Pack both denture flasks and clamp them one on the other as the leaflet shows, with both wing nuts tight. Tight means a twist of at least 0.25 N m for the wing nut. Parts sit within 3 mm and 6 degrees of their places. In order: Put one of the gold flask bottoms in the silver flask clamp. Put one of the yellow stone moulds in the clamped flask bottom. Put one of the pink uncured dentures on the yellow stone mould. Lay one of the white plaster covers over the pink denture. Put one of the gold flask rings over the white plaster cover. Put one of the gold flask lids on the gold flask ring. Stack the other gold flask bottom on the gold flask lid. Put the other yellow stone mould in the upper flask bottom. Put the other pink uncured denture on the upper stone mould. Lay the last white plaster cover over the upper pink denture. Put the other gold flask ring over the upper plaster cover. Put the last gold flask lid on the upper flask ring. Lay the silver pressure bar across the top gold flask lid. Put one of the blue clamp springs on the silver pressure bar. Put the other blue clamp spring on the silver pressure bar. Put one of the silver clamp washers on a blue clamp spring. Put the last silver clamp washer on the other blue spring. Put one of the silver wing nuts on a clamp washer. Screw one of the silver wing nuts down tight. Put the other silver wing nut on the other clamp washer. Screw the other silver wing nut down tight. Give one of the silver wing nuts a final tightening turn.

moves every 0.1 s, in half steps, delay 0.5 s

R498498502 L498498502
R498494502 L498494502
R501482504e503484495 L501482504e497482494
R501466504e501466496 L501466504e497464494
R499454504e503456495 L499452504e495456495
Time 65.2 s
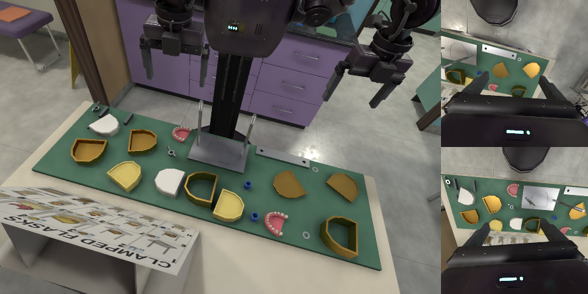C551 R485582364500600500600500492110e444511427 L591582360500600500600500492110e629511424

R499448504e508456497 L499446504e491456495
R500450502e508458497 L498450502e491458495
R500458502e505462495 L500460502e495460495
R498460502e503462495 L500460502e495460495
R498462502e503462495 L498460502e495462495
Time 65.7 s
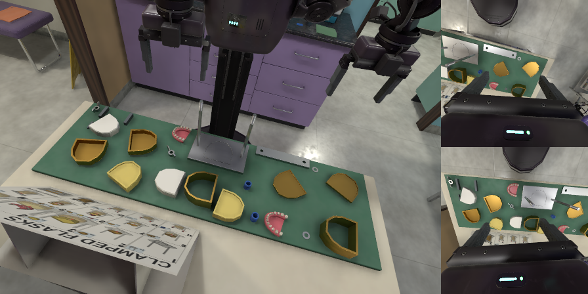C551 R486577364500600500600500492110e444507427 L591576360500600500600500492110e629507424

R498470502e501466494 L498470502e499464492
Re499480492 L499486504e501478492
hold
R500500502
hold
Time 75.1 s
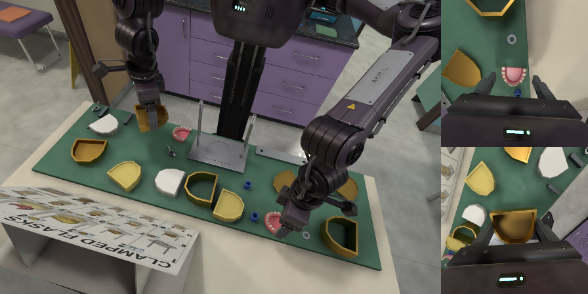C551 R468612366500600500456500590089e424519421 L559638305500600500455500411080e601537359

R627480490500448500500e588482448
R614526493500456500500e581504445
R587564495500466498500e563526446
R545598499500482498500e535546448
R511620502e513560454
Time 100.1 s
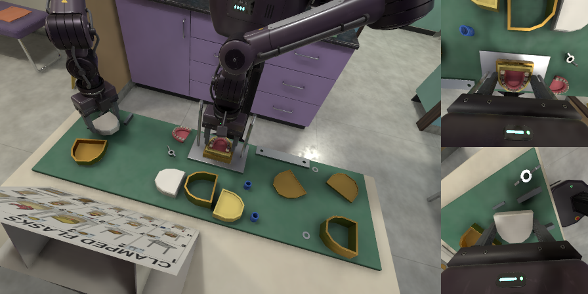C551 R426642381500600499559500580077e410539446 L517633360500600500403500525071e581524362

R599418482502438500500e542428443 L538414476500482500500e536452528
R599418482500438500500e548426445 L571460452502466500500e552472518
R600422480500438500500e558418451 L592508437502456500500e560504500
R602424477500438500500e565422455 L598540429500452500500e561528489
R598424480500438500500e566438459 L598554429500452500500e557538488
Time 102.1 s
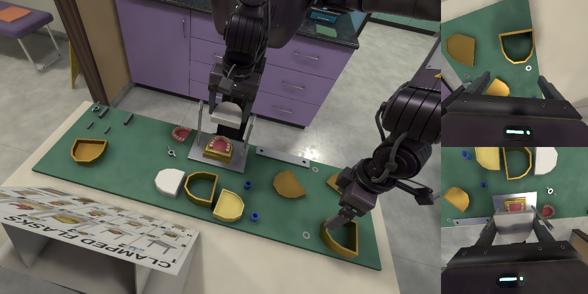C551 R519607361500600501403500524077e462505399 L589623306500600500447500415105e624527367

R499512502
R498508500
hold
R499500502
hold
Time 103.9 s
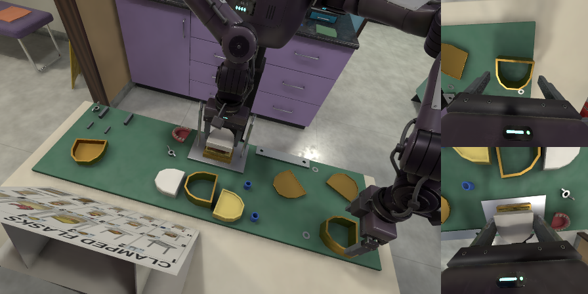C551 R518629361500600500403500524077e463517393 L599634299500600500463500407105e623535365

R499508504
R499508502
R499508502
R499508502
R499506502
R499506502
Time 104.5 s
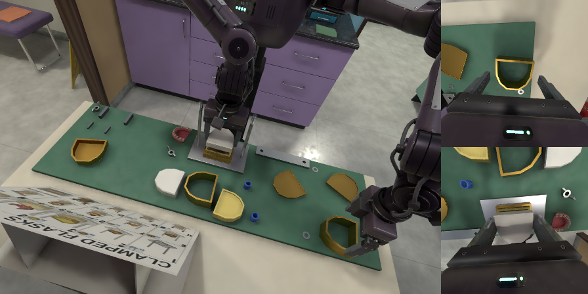C551 R518630362500600500403500524077e463518393 L599634299500600500463500407105e622535365

R499508502
R499508502
R499506502
R499504502
hold
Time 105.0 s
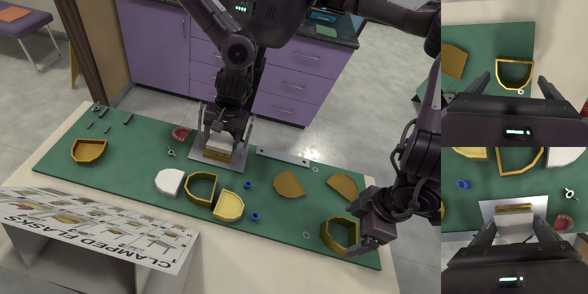C551 R518633362500600500403500524077e464520392 L599634299500600500463500407105e622535365

hold
R499498502500500500500
hold
hold
hold
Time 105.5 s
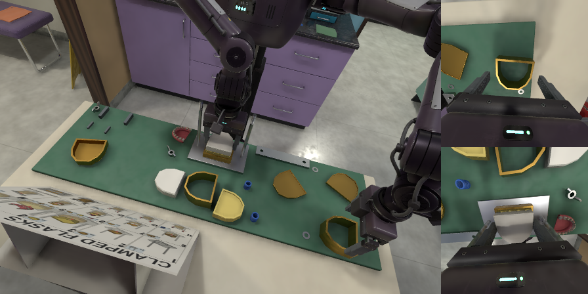C551 R518634362501600500403501524077e464521392 L599634299500600500463500407105e622535365

R499498502500500500514 L501506504
R499500502500500500508 L501516504
L500526502e488532493
L499532502
L499530506
R499498502 L499518504500500500469
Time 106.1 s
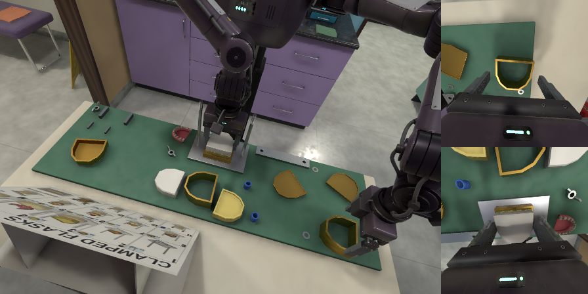C551 R518634362501600500403501523077e464521392 L599634299500600500463500407105e622535365

L499506504
hold
hold
L499498502
hold
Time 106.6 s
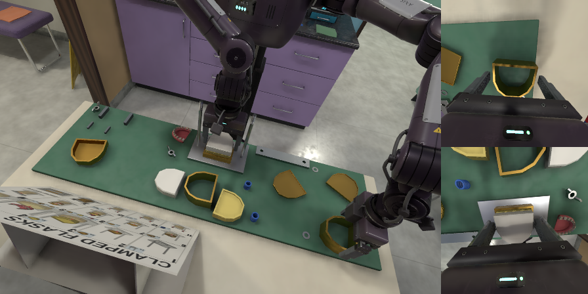C551 R518634361501600500403501523085e464521392 L599641299500600500463500407105e622540364

R499496502
R499486502
R499470502
R499436504
R499406504
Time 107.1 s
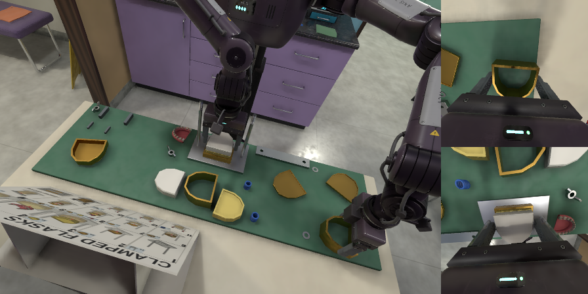C551 R518634362501600500403501524085e464521392 L599642299500600500463500407089e621541364

R498384500
R496374501500502502500e495432538
R494368501e498432544
R490376502500508500520e494444543 L499496502
R465420500500530500500 L499484502
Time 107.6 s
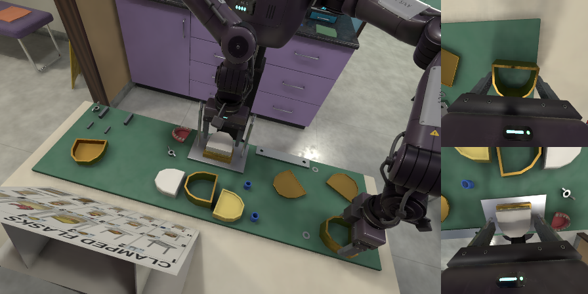C551 R518626362501600500403501523085e462516394 L599642299499600500463500407089e622541364

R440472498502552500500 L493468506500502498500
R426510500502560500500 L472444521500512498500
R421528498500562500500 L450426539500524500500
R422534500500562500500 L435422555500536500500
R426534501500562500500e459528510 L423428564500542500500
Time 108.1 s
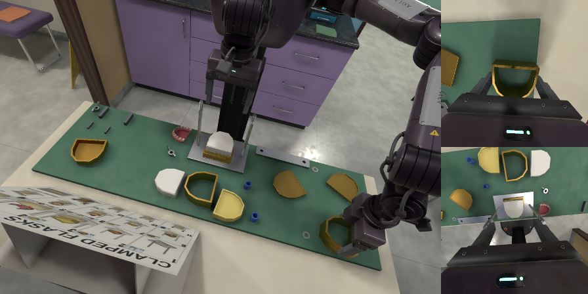C551 R517592361500600499404500527085e459499405 L599642299499600500463500407089e621541364

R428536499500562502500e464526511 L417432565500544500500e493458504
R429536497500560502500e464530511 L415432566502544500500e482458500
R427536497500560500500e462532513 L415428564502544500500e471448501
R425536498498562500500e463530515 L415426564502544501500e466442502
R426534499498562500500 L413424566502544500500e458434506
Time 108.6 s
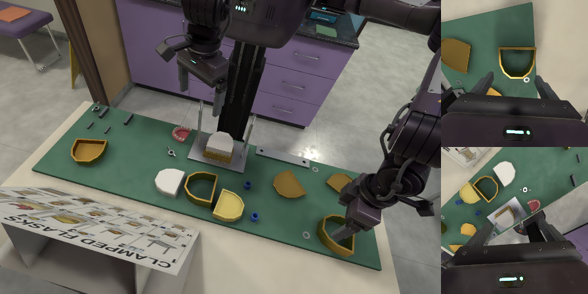C551 R498594360501600500432501574105e445503410 L589628306500600500448500415090e626533367

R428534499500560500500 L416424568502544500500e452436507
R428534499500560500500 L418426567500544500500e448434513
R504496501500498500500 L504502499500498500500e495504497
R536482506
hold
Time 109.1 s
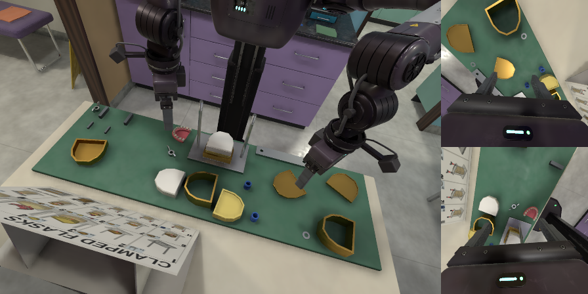C551 R478604359500600500486500599105e433511415 L566608323500600500417500444074e623519369

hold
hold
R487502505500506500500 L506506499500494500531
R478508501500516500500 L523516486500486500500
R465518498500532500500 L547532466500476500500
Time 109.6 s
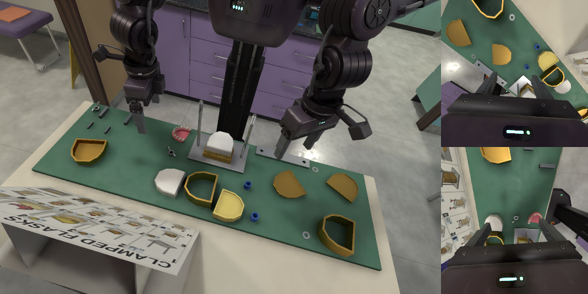C551 R469608359501600500510500600105e429515417 L556600331501600500409501459074e617511370

R450526498498546500500 L566546449500468500500
R437532497498554500500 L582556439500460500500
R431534496500560500500e482524511 L588560438498454500500
R428536499500562500500e485524508 L591560435498452499500
R428536499500562500500e485528508 L589560435500454500500
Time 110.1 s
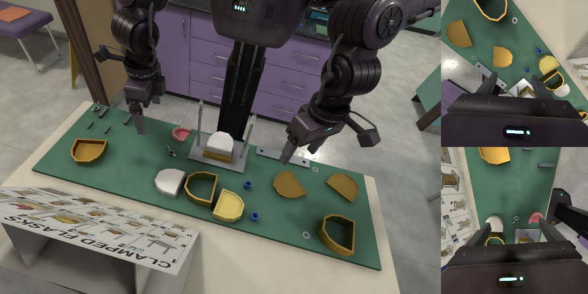C551 R468609359500600500515500599105e429515417 L560601329500600500411500454074e619513370

R425536498500562500500e485532508 L581560443500460500500
R427534497498562500500e491528504 L567556453498468499500e485550481
R428534499499562502500 L539546472498480499500e488546486
R428534499500562502500 L515536492498492500500e489530490
R432538500500558500500 L502522500498498500500
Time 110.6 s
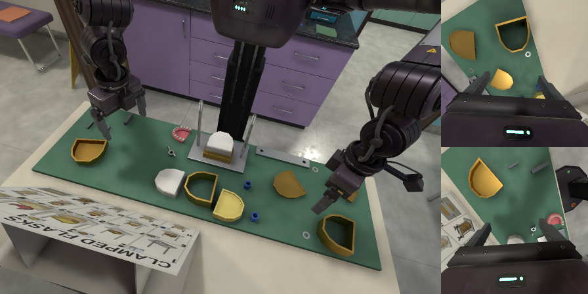C551 R450618357500600500563500578105e423522422 L582617311500600500436500423105e624523368

R442540500498548500500 L501510504
R463538499498530500500 L499504504
R484530500500514500500 L499502502
R498516500
hold
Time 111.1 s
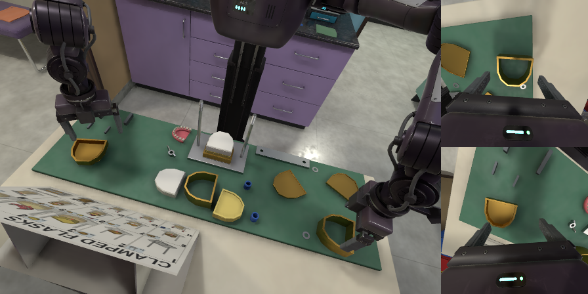C551 R430628356499600500596501528105e419529424 L596632300500600500457500410105e623534365

R502498501
hold
L501498504
hold
hold
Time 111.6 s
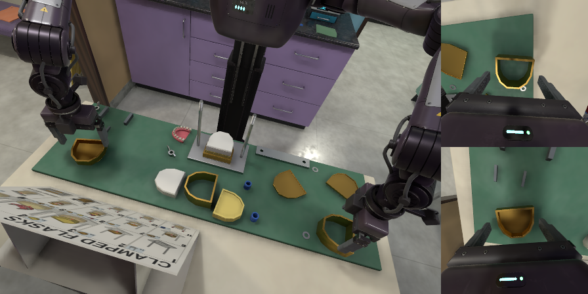C551 R420638355500600500600500502105e419535423 L596634300501600500457500410105e622535365

R503498503
hold
R502498501
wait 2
L504506501500498500500
L509514502
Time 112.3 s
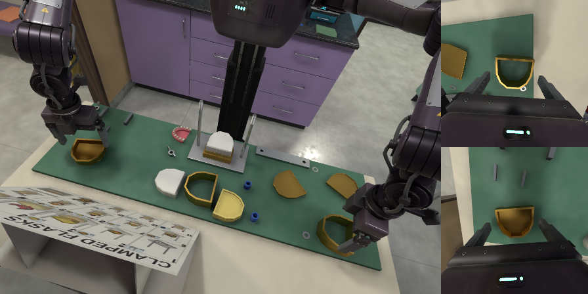C551 R421638355500600500600500502105e419535423 L596634300500600500457500410105e622535365

L507526502500498500500
L503534503e488532493
L499530504e492536494
L500520502500500500469e488524493
L500510502e484508494
hold
